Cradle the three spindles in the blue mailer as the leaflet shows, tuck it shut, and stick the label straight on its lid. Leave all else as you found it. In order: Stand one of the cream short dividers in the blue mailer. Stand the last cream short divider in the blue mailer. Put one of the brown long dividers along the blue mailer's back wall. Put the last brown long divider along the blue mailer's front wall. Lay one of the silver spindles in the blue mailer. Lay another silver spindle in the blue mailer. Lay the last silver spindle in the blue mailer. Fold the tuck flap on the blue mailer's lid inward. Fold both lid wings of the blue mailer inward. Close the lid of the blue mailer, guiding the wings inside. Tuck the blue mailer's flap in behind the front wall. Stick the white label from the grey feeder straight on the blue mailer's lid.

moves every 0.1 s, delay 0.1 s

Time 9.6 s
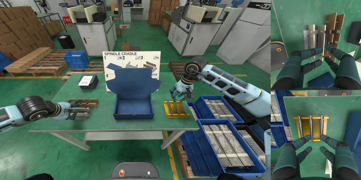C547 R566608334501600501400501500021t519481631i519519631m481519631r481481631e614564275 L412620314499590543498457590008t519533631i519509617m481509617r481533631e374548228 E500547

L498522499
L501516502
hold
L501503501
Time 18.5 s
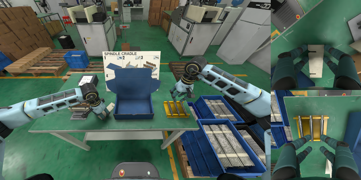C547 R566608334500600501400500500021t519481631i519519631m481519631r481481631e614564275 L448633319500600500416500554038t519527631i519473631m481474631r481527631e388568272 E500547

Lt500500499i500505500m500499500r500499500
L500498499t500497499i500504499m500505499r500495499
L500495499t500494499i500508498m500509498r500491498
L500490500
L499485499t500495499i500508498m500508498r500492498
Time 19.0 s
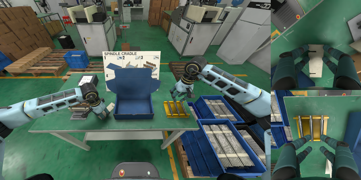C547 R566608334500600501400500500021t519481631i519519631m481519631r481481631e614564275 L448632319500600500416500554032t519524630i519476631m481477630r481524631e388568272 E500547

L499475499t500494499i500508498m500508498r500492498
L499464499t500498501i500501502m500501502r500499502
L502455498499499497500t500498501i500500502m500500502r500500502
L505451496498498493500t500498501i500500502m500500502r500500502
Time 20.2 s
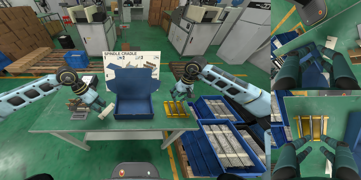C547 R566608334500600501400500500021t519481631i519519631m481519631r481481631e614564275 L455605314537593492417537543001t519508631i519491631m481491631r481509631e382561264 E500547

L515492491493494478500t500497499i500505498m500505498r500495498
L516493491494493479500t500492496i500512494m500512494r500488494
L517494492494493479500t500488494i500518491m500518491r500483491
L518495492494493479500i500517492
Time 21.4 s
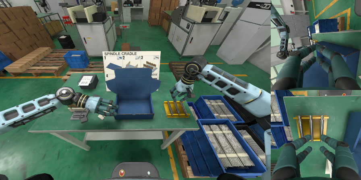C547 R566608334500600501400500500021t519481631i519519631m481519631r481481631e614564275 L477599306592538492463592512000t519505631i519494631m481495631r481506631e378566253 E500547

L524500493495494479500
L523500493495494480500e506519502
L520500494495494483500
L516499495496495487500
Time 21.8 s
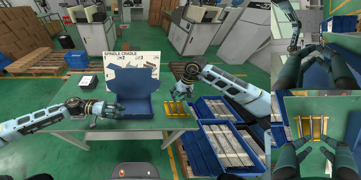C547 R566608334501600501400501500021t519481631i519519631m481519631r481481631e614564275 L486598304599513497487599504000t519505631i519494631m481495631r481506631e380572253 E500547

L511499496497497491500
hold
hold
hold
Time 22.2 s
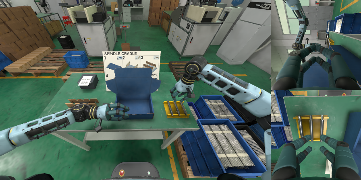C547 R566608334500600501400500500021t519481631i519519631m481519631r481481631e614564275 L490598303600500501500600499000t519505631i519494631m481495631r481506631e381576253 E500547

L495500500502501504500t500490495
L490500501503502509500t500499498i500506496m500505496r500494496
L484500503504504514500t500516501i500487500m500486500r500513500
L480500504505506517500t500522501i500473501m500473501r500527501
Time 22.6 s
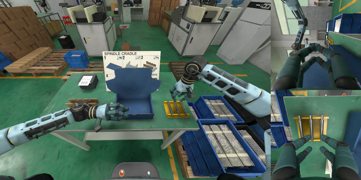C547 R566608334500600501400500500021t519481631i519519631m481519631r481481631e614564275 L489598303600504500496600501000t519506631i519494631m481495631r481506631e381575253 E500547

L478501504506506519500t500525501i500473501m500473501r500527501
L477501505506506521500m500482500r500518500
L477501505506506522500
L478500505506507522500
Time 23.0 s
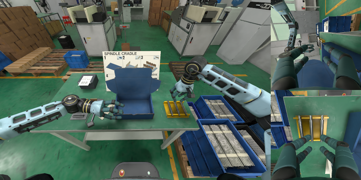C547 R566608334501600501400501500021t519481631i519519631m481519631r481481631e614564275 L482599305596526495475596508046t519531632i519469632m481469631r481531632e379567253 E500547

L478500505506507521500
L478501505506506521500
L478503506506506521500
L479504506506506521500
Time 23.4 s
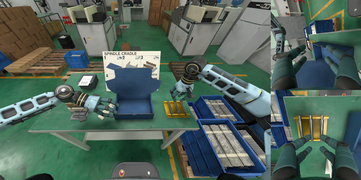C547 R566608334501600501400501500021t519481631i519519631m481519631r481481631e614564275 L472600307584553490449584519051t519534631i519466631m481466631r481534631e378562254 E500547

L480505506506507521500
L480506506506507522500
L481507506506506522500
L482508506506506522500
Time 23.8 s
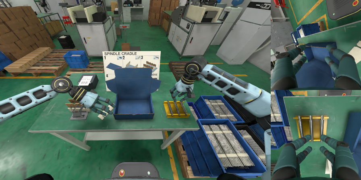C547 R566608334501600501400501500021t519481631i519519631m481519631r481481631e614564275 L466602309569571488433569528051t519534631i519466631m481466631r481534631e379561257 E500547

L483509506506506521500
L483511507506507521500
L484513508506507521500
L485514508506507522500
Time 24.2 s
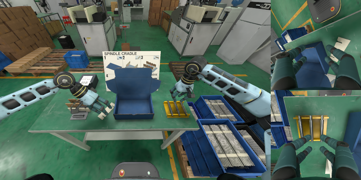C547 R566608334501600501400501500021t519481631i519519631m481519631r481481631e614564275 L459606312548587490421548537051t519534631i519466631m481466631r481534631e381561261 E500547

L486515508506506522500
L487517508506506521500
L488517508506506520500
L489516507506506519500
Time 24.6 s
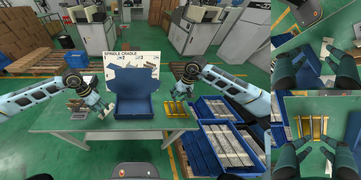C547 R566608334501600501400501500021t519481631i519519631m481519631r481481631e614564275 L453611316523597494414524546051t519534631i519466631m481466631r481534631e384561267 E500547

L491513506505505516500
L493510504504504512500
L496506502502503507500
hold
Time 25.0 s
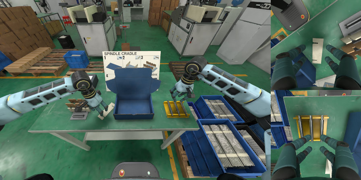C547 R566608334501600501400501500021t519481631i519519631m481519631r481481631e614564275 L449616318503600499415503552051t519534631i519466631m481466631r481534631e387562272 E500547

hold
hold
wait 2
L500510499
L500520499500501501500
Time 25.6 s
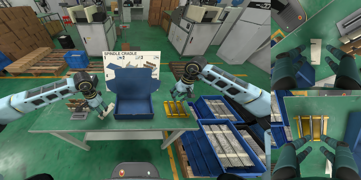C547 R566608334500600501400500500021t519481631i519519631m481519631r481481631e614564275 L448617319501600500416501554051t519534631i519466631m481466631r481534631e387563272 E500547

L500528499
L500529499e502506501
L500525499501500500500
L499521498
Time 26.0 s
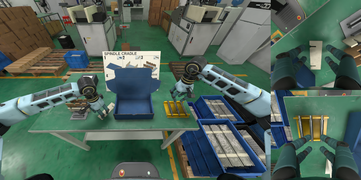C547 R566608334500600501400500500021t519481631i519519631m481519631r481481631e614564275 L448627319500600499416500554051t519534631i519466631m481466631r481534631e388566273 E500547

L499517498
L499514499
L500509499
hold
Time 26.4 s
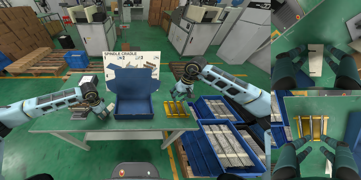C547 R566608334501600501400501500021t519481631i519519631m481519631r481481631e614564275 L448633319500600500416500554051t519534631i519466631m481466631r481534631e388567272 E500547

L500502499
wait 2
Lt500495500i500505500m500505500r500495500
L500501499
L500500499t500495500r500495500
